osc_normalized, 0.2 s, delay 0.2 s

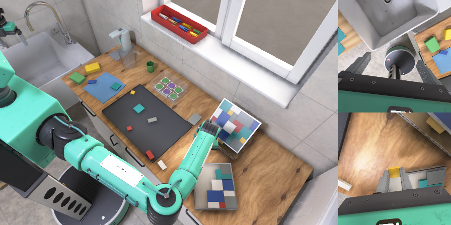R 418 -645 73, 0 0 -100, 49 -87 0, 25. L 348 506 304, 0 0 -100, 59 -80 0, 110. Base. Camera -38 -731 1065, 48 29 -83, 52 -85 0

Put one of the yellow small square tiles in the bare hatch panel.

[-0.017, -0.203, -0.070, 0.004, 0.001, 0.017, 0.64, 0.000, 0.000, 0.000, 0.000, 0.000, 0.000, -1.00, 0.000, 0.000, 0.000]
